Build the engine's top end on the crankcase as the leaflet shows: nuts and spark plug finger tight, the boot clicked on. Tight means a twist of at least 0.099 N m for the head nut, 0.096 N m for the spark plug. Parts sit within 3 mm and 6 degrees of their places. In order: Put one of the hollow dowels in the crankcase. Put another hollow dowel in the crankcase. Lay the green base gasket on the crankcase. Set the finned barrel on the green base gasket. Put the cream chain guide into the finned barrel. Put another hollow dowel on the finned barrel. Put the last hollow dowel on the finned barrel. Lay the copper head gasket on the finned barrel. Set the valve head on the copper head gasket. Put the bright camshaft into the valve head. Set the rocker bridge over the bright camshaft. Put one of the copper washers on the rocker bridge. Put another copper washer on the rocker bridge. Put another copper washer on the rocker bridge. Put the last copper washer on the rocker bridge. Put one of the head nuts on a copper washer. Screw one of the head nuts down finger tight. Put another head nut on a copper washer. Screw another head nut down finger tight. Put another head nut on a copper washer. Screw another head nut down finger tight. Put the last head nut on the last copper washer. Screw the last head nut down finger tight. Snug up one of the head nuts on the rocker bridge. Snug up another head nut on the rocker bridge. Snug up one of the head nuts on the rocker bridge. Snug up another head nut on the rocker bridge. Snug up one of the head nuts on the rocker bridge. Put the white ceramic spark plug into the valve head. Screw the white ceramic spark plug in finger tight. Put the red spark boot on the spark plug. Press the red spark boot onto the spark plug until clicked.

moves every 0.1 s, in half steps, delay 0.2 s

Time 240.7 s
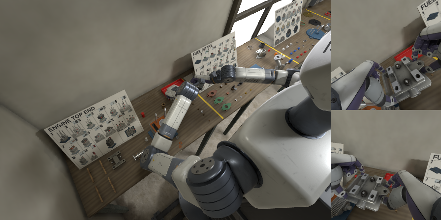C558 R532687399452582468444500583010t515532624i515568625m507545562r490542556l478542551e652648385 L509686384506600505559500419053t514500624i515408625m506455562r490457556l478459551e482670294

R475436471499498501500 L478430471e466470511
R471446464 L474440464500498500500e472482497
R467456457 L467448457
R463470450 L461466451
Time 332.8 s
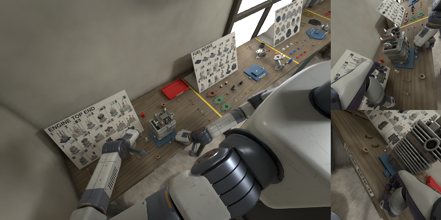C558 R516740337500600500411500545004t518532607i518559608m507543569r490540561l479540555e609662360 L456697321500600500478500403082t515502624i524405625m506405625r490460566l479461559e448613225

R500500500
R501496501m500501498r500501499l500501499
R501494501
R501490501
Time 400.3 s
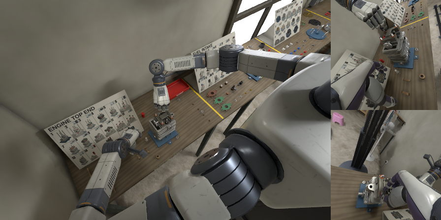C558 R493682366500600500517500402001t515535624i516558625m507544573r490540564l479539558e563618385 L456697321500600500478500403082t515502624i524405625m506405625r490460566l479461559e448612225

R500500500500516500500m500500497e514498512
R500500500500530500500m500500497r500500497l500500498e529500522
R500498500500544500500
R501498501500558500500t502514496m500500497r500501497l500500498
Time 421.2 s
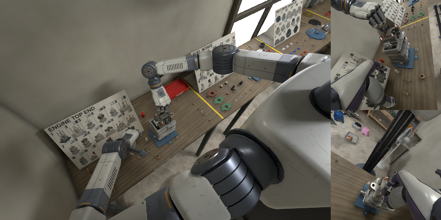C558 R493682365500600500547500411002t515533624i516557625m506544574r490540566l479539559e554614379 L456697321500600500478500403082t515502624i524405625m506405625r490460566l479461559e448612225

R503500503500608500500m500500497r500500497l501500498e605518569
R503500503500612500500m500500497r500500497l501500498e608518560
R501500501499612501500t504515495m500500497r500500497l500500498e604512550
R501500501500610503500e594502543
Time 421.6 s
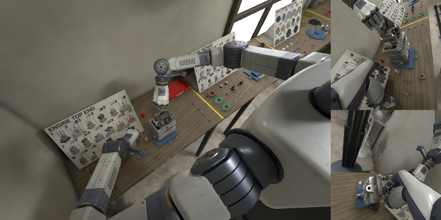C558 R493683366500600501487501401001t513535624i517557625m506544570r490540562l479539556e568617390 L456697321500600500478500403082t515502624i524405625m506405625r490460566l479461559e448612225

R503500500500600503500m500500497r500501497l500500498e574492534
R501500499499590501500e556492524
R501500499499586501500t505514495m500500497l500501498e542500515
R503502497500582500500e532510505
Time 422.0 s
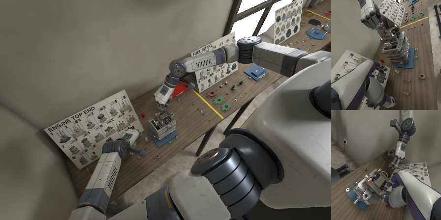C558 R493682366500600501427501432000t513535624i517557625m506544566r491540558l479540553e585617398 L456697321500600500478500403082t515502624i524405625m506405625r490460566l479461559e448612225

R502502496500582500500m500501498r499501499e524526496
R502502496500588500500
R502502496501598501500t506514495m500501499l500501499
R500500497503606500500r500501499
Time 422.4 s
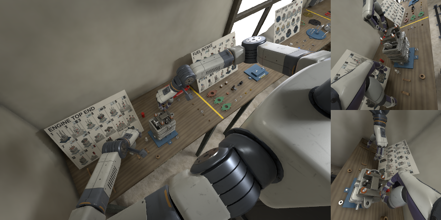C558 R493683366501600500402501479001t513535624i517557625m506545564r490541557l479540552e592619400 L456697321500600500478500403082t515502624i524405625m506405625r490460566l479461559e448612225

R500500497503610500500
R499502496503612500500e452562441
R499502496501614501500e436554434
R497500497501600499500
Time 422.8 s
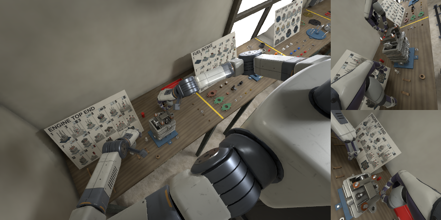C558 R493683366500600499411500546001t515535623i517557625m506545563r490542556l478541551e591631393 L456697321499600500478500403082t515502624i524405625m506405625r490460566l479461559e448612225

R499500496501582499500
R499500496501554499500
R499500496501528499500
hold
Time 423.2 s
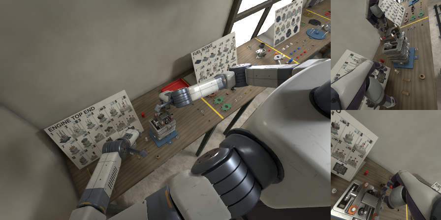C558 R493683366499600499454500589001t515535624i517557625m506545563r490542556l478541551e581639382 L456697321499600500478500403082t515502624i524405625m506405625r490460566l479461559e448612225

hold
hold
Rt504511497i501489496r500501500
Rt501504499i500496499
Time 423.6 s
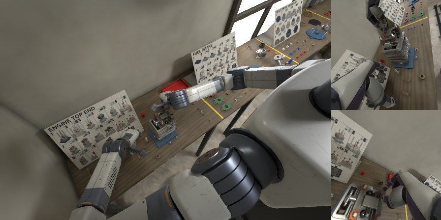C558 R494683366500600500461500592001t515535623i517557625m506545563r490542556l478541551e579641379 L456697321499600500478500403082t515502624i524405625m506405625r490460566l479461559e448612225

Rt500499500i500501500r500499500
Rt500497500i500503500r500499500
Rt500495500i500504500
Rt500493500i499507500m500498503r500500503l500500503
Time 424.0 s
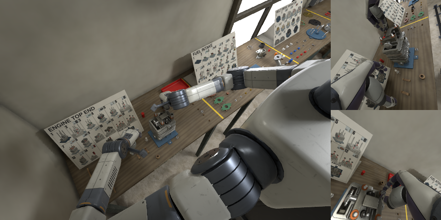C558 R493682366500600500461500592003t514534624i517560625m506545563r490542556l478541551e579641379 L456697321500600500478500403082t515502624i524405625m506405625r490460566l479461559e448612225

Ri499507500m500499503r500499504l500499503
Rt501495501i499504500m500498508r500499505l500499504
R500500500500496500500t501496501m500499507r500499506l500499504
R499500501500480500500m500500506r500500505l500499504
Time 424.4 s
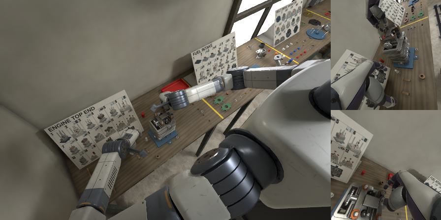C558 R493683366500600500461500592013t514528624i516567625m506544566r490541560l478541554e578641379 L456697321500600500478500403082t515502624i524405625m506405625r490460566l479461559e448612225

R499498501500458500500t502499500m500501503r500500504l501499504
R500498503500428500500m500501502e547468552
R501496501500404500500t500501500e559454565
R501496501500392500500e562444568
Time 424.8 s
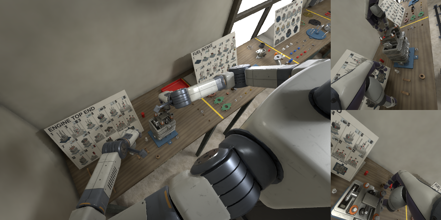C558 R493682366500600500445500584016t515525624i515567625m506543573r490540566l479539559e581640381 L456697321500600500478500403082t515502624i524405625m506405625r490460566l479461559e448612225

R503498500499388501500t499501500e554440562
R500498500499388501500e538434557
R500498500499392501500e519428549
R499498501499402501500
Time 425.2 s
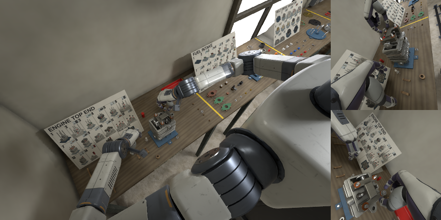C558 R493682366501600501404501529015t515526624i515567625m506544574r490540566l479539560e591630393 L456697321500600500478500403082t515502624i524405625m506405625r490460566l479461559e448612225

R499498501497410500500
R497498503497416500500
R497498503499416501500
R499498501499418501500
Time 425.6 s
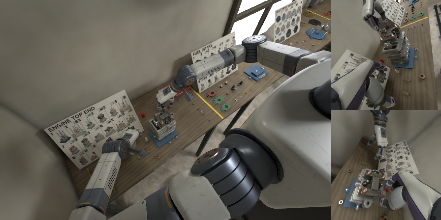C558 R493682365501600501406501466015t515526624i515567625m506544574r490540566l479539560e592618400 L456697321499600500478500403082t515502624i524405625m506405625r490460566l479461559e448612225

R500500500497412500500
R499500499499400499500e433508470
R499502499500392500500e415502460
R499500499500388500500e402492453
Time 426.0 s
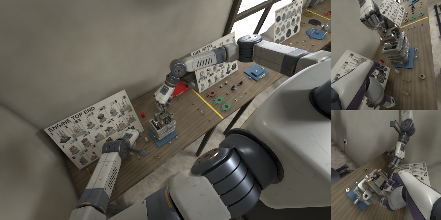C558 R493682366500600500438500421015t515526624i515567625m506544574r490540566l479539560e585616399 L456697321499600500478500403082t515502624i524405625m506405625r490460566l479461559e448612225

R501502499500388500500e398488443
R500502500500386500500e393482431
R500502500501400499500
R500502500501418499500
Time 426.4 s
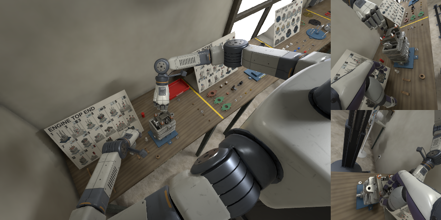C558 R493682366499600500506500400015t515526624i515567625m506544574r490540566l479539560e568616391 L456697321500600500478500403082t515502624i524405625m506405625r490460566l479461559e448612225

R501500501501446499500
R501500501
R501500501503492500500
hold
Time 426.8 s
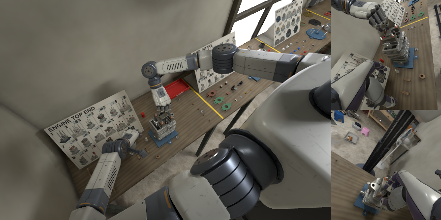C558 R493682365500600499552499415015t515526624i515567625m506544574r490540566l479539560e554613379 L456697321500600500478500403082t515502624i524405625m506405625r490460566l479461559e448612225

hold
Rt500505500i500496500
hold
Rt500505500i500495500
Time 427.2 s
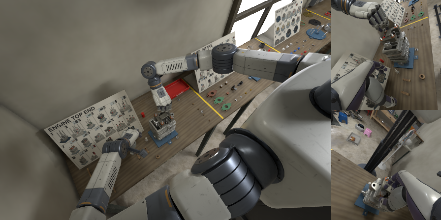C558 R493682366499600500553500415015t515526624i515567625m506544574r490540566l479539560e553613379 L456697321500600500478500403082t515502624i524405625m506405625r490460566l479461559e448612225

Rt500504500i500495500
Rt500504500i500495500
Rt500504500i500495500
Rt500502500i501495500
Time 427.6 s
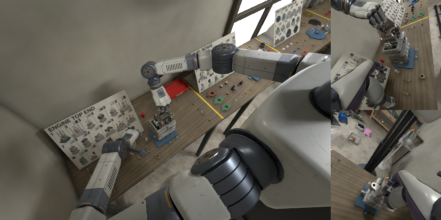C558 R493682366500600500553500415006t515532624i516562626m506544574r490540566l479539560e553613379 L456697321500600500478500403082t515502624i524405625m506405625r490460566l479461559e448612225

Ri500498499
Rt501508497i501493497m500500499r500500499l500500499
Rt501515495i502487495m500500497r500500497l500500497
R500502500500504500500t502518494i503484494
R500500500500520500500m500500497r500500497l500500497
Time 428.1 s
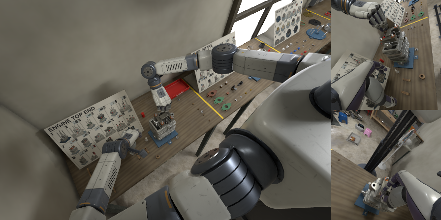C558 R493682366500600500553500415002t515534624i516558625m506544574r490540566l479539559e553613379 L456697321500600500478500403082t515502624i524405625m506405625r490460566l479461559e448612225

R501500501500542500500i503484494m500500497r500500497l500500498
R501502501500572500500m500500497r500500497l500500498e562512554
R501502501500596500500m500500497r500500497l500501498e586514564
R501502501500610500500e602516569
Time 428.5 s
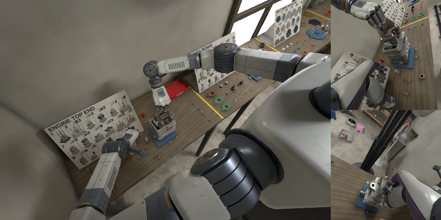C558 R493683366500600501538501407001t514535624i517557625m506544569r490540561l479539555e556614381 L456697321500600500478500403082t515502624i524405625m506405625r490460566l479461559e448612225

R501502501499612501500m500500497r500501497l500501498e608516560
R501502499499612501500e601508553
R500500500499610501500t505516495m500500497l500501498e590496544
R501500499499600501500m500500497r499501498e570486536
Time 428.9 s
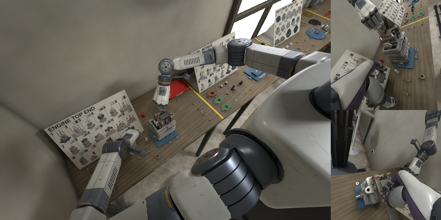C558 R493683366501600501478501402000t513535624i517557625m507544567r490541559l479540553e573616393 L456697321500600500478500403082t515502624i524405625m506405625r490460566l479461559e448612225

R501500499500588503500e555486525
R501502499500582503500e541492516
R501502499500578500500t506516494m500501499r500502499e531502509
R503502500500578500500e524518499
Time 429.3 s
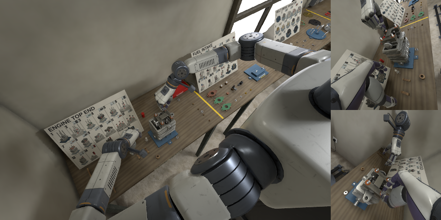C558 R493683366500600500419501442000t513535624i517557625m507544563r490542556l478541551e587614400 L456697321500600500478500403082t515502624i524405625m506405625r490460566l479461559e448612225

R501502499500580500500
R501502499501590501500
R500502497501602501500
R500502497503610500500
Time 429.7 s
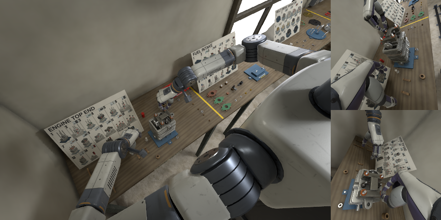C558 R493683366500600500400500490001t514536624i517558625m507545562r490543556l478541551e592617400 L456697321500600500478500403082t515502624i524405625m506405625r490460566l479461559e448612225

R500502497501612499500e456566445
R499502496501612499500e439556439
R499502496501606499500t506515495e434548436
R499502496503588500500e440538441
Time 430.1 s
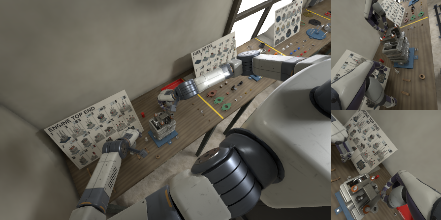C558 R493683366500600499418500557001t514536624i517558625m507545562r490543556l478541551e589631392 L456697321500600500478500403082t515502624i524405625m506405625r490460566l479461559e448612225

R500502497501564499500e454524455
R500502497501534499500
R497502497501514499500
hold
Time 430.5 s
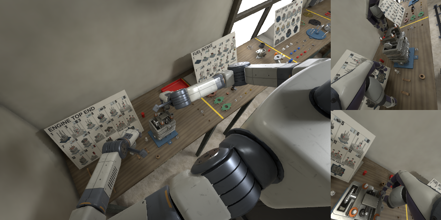C558 R493683366499600499458500591001t515536624i517558625m507545562r490543556l478541551e579638382 L456697321499600500478500403082t515502624i524405625m506405625r490460566l479461559e448612225

hold
Rt505514495i502486494
Rt502506498i500493498
Rt500499500i500501500
